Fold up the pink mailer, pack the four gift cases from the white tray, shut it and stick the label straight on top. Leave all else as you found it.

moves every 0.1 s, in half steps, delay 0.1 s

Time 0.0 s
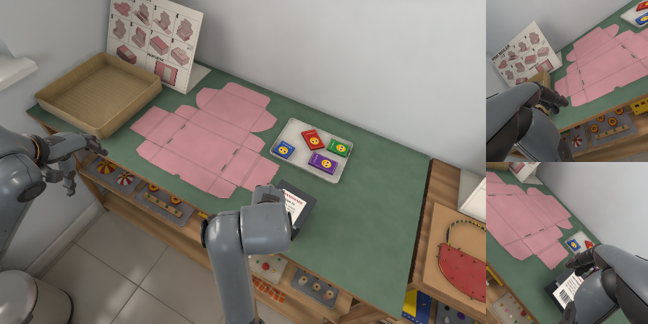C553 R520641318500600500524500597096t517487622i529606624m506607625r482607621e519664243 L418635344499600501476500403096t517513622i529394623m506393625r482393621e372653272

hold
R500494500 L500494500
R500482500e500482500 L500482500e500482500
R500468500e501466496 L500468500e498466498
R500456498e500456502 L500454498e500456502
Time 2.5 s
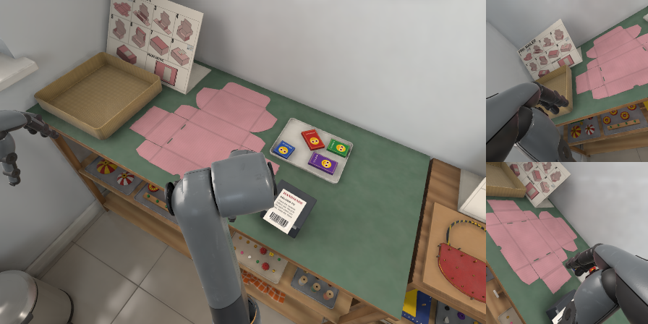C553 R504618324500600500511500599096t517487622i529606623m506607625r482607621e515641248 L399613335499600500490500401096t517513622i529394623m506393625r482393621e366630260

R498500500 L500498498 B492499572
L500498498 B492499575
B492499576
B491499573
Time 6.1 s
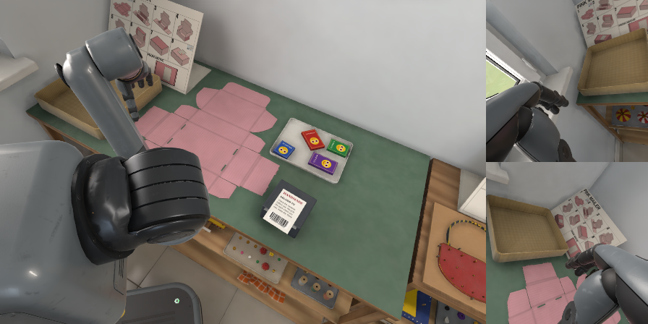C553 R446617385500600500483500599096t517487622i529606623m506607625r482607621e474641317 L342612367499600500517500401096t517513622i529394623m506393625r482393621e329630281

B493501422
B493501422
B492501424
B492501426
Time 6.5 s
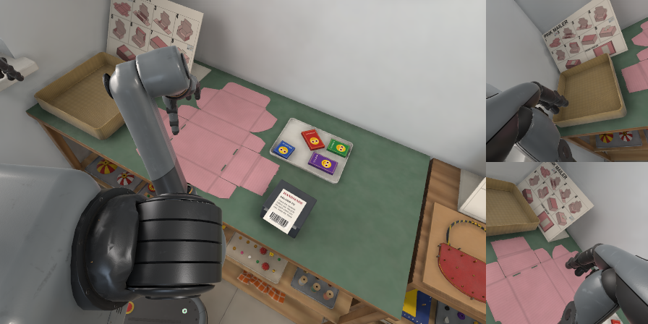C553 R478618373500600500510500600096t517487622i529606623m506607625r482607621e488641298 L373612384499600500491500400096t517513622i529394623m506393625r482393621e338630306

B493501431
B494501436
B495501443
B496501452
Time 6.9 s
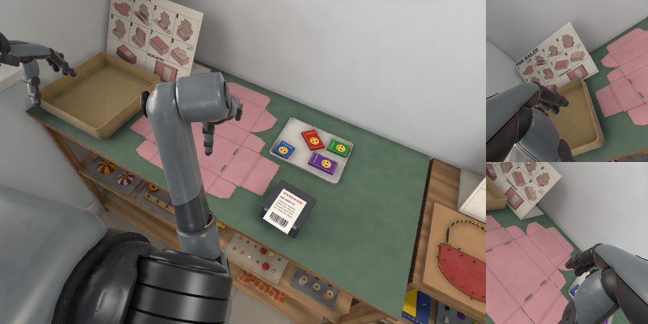C553 R496617360500600500527500596096t517487622i529606623m506607625r482607621e493641287 L395612389499600501473500404096t517513622i529394623m506393625r482393621e346630317

R498500502 L498500500 B496501461
B497500471
B498500481
L498500500
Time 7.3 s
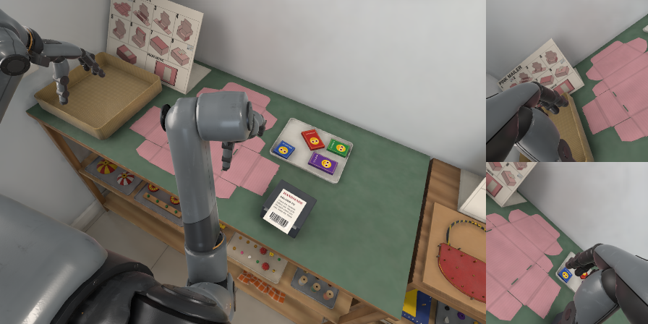C553 R507617350500600500538500592096t517487622i529606623m506607625r482607621e495641276 L410612391499600501462500407096t517513622i529394623m506393625r482393621e354630327

R497500503 L496500501
hold
hold
hold
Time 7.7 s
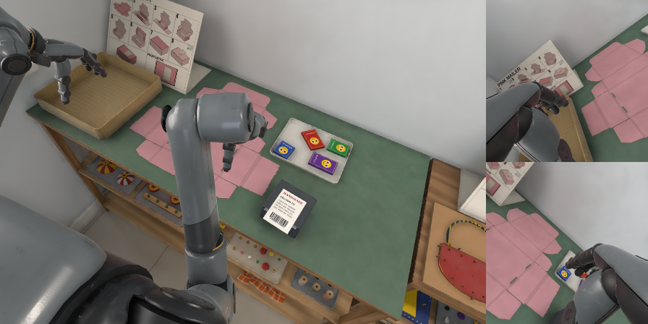C553 R507618351500600500538500592096t517487622i529606623m506607625r482607621e495641276 L409612391500600501462500408096t517513622i529394623m506393625r482393621e354630327

L502500498
hold
hold
hold
R506522520505504497500e527504481 L510522519495500505500
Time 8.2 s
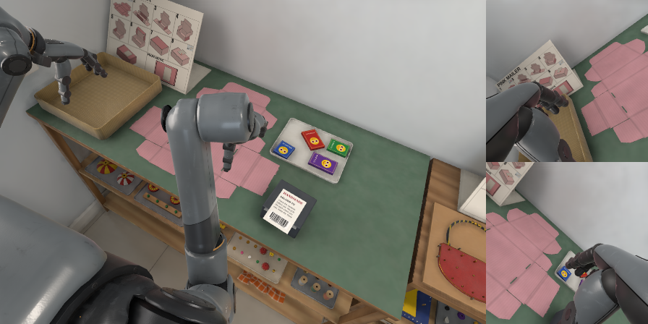C553 R507617351500600500538500592096t517487622i529606623m506607625r482607621e495641276 L410612391499600501462500408096t517513622i529394623m506393625r482393621e354630326

R513548544508510493500e555504463 L522546540488500508500
R521572564512512492500e575496455 L533566556483500511500
R524584575514512491500e560496462 L537580565483502513500
R525592581516510493500e526500475 L536592571483502513500
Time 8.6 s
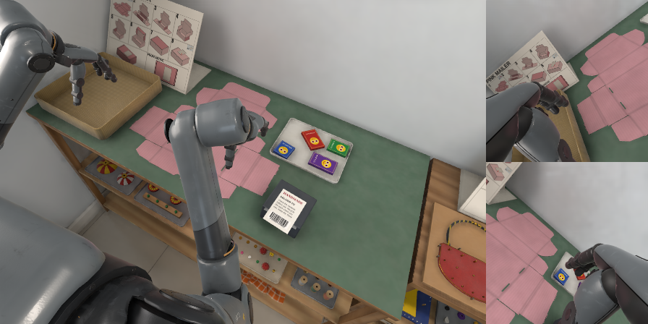C553 R509626359505600505543494590096t517487622i529606623m506607625r482607621e506641271 L413621398494600492462491408096t517513622i529394623m506393625r482393621e356628331

R522594585518504494500 L535596575483502511500
R526596586513494495500 L537598576490502508500
R534598587509488498500 L539598574497502505500
R542594589500484502500 L541596575
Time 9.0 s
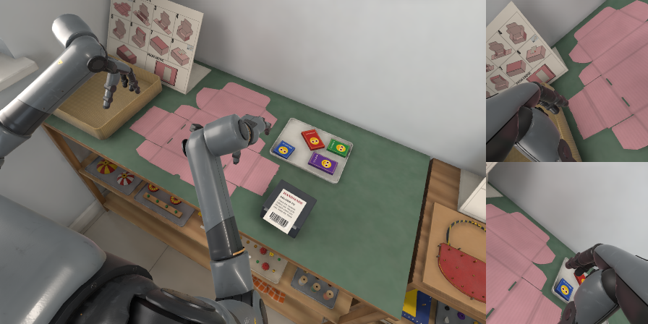C553 R516649381510598515544482588096t517487622i529606623m506607625r482607621e511639270 L422644416485597480462475411096t517513622i529394623m506393625r482393621e366625342

R544592588489480504500 L543594575
R543582585480482508500 L538588570501504496500
R540572578473486512500 L531582564499508494500
R531556564473490512500 L525570553498510491500
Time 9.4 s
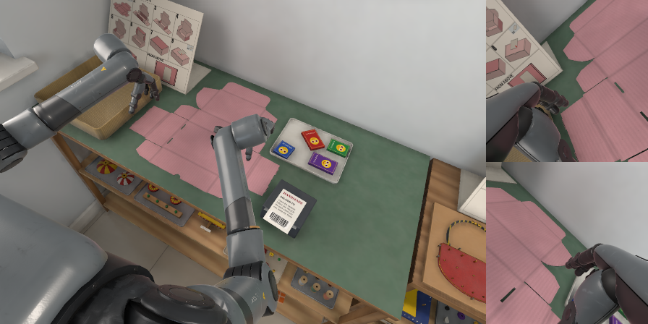C553 R525668400504600504533495594096t517487622i529606623m506607625r482607621e515630289 L430664432485596478460474412096t517513622i529394623m506393625r482393621e378622349

R522540548479492512500 L518554539498510491500
R513520523489496506500 L510528519499506494500
hold
R498498498
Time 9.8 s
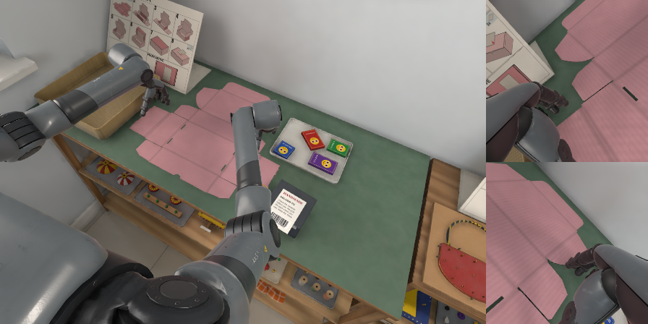C553 R529676408497599489528511595096t517487622i529606623m506607625r482607621e514622300 L433674440487596477454473415096t517513622i529394623m506393625r482393621e384619352

L498498498
R500502502 L500504502
R502518502 L502520502
R502532500e503496503 L500532500
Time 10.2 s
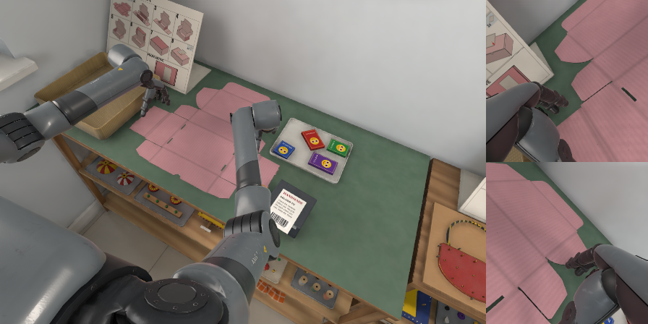C553 R528676408497599490528510595096t517487622i529606623m506607625r482607621e514622300 L433673439488597477454474415096t517513622i529394623m506393625r482393621e384620351

R496530491e508502492 L494528489
R491516477e507516477 L489518477
R475508458500500502500 L477510456
R466508439 L463508437
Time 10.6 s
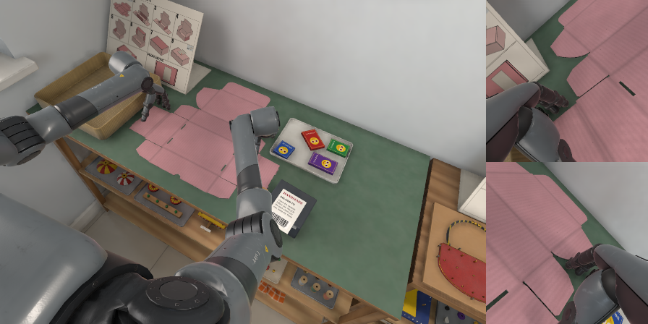C553 R528681406498600491528510595096t517487622i529606623m506609624r482607621e515623298 L432678438488597478454475415096t517513622i529394623m506391624r482393621e383621349

R462506432m500497501 L458508431m500503501
R462506430 L458506431m500504501
R462506430m500496501 L460506430m500505501
R464506433 L462506430
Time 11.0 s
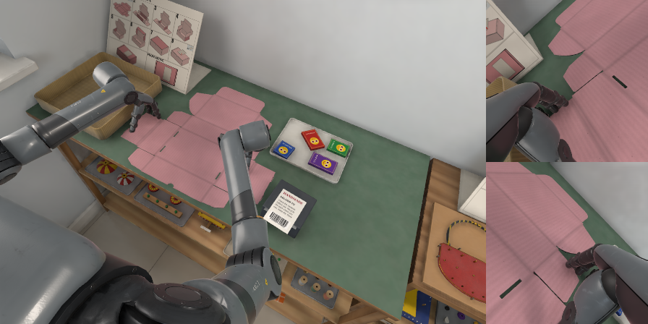C553 R520681392498600492528509596096t517487622i529607623m506609624r482607621e515633283 L425679424488597479454476415096t517513622i529394623m506390624r482393621e370629338

R462506432i500499501 L462506430m500504502
R462506432m500496501 L460504432m500504502
R465506437m500495501 L463504437
R468506442 L468506442
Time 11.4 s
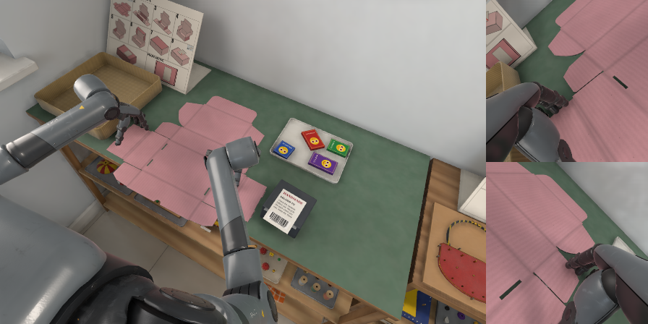C553 R512681378498600492528509596096t517487622i529606624m506608624r482607621e513639269 L417679409488597479454476414096t517513622i529394623m506393625r482393621e359633325

R474506449 L472506451
R480506461 L478506460
R488506479 L486506479m500502500
L493506492
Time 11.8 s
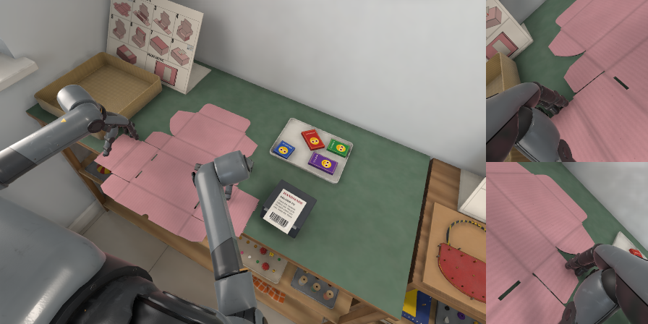C553 R507681367498600492528509596096t517487622i529605624m506607624r482607621e511641259 L411679399488597479454476415096t517513622i529394623m506394625r482393621e352633316

Ri500502499
R500506498m500497501
R498500498498502502500t500502501i500501500m500497501r500498500 L498500498
R497476497501502496500t500504501i500498500m500498500 L500480502496502501500
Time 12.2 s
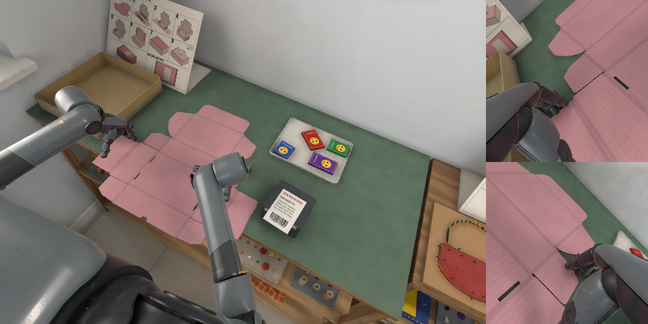C553 R506681367498600491528509596096t517487622i529604624m506606624r482607621e511641259 L411679398488597479454476415096t517513622i529394623m506394625r482393621e352633315

R492448498505504487500t500510503i500495502m500496501r501493500e504500499 L505460505498506500500t500499500r500501500
R477440491516508473500t500523504i499486503m500492500r501492500 L509456504499518496500i500501500m500500499
R463448482525510462500t500526504i499485503m500491500r501493500 L511468498499528494500t500499501i500502501r500502500
R450460475530508455500t500497499i500498499m500498499r500498500 L517478496500532492500m500499500
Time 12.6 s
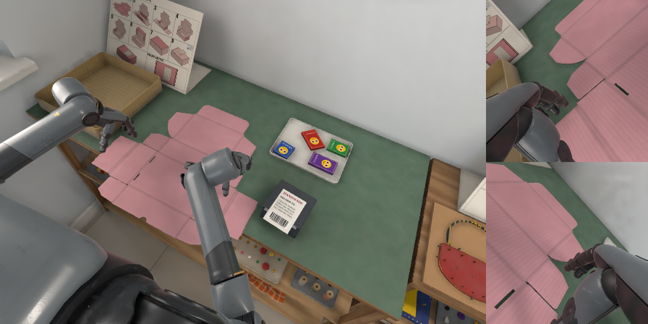C553 R504673366508600497532500595085t517498625i528598626m506601625r483600621e511642257 L412673399488597478448475418096t517512622i529394624m506395625r482394621e351632318

R442470473535506454500t500493497i500499497m500497499r500495500 L522484493502534490500t500498501m500500501r500502500
R435484467539500455500t500495497i500499498m500492500r501490500e494502462 L529488488503534488500m500501500r500501500
R429496460542494460500t500504498i499492499m500488500r501488500e505496460 L536494483501534488500i500501501m500502500r500501500
R422510444542488466500t500509499i499490500m500488500r501488500e512492454 L544500479501534488500t500497501i500503501m500501500
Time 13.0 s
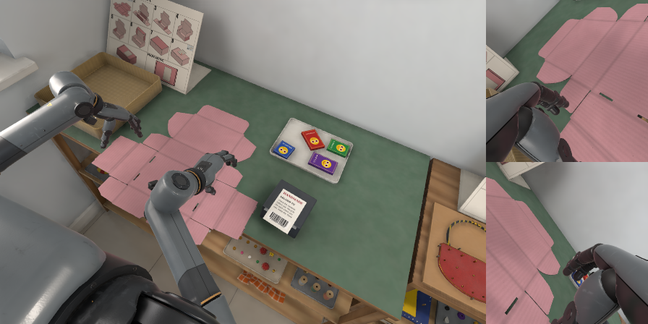C553 R494665360540589522531465588073t517502624i528590625m506594624r483593621e507643249 L417669397489598483427480434096t517511623i529396624m506395625r482396621e349630320

R414522424543482473500t500511500i499494500m500488500r501489500e519488451 L549504474502534490500t499500500i500501500r500501500
R414528407540476484500t500505500i500495500m500495500r500495500e528484449 L554508469502534490500t500495501i500502500m500502500r500501500
R421530401534474495500t500504500i500495500m500495500r500495500e531482454 L556512467502534490500t500499500i500500499r500502500
R434532400525474506500t500503500m500496500r500496500 L559518464502536490500t500496501i500499500
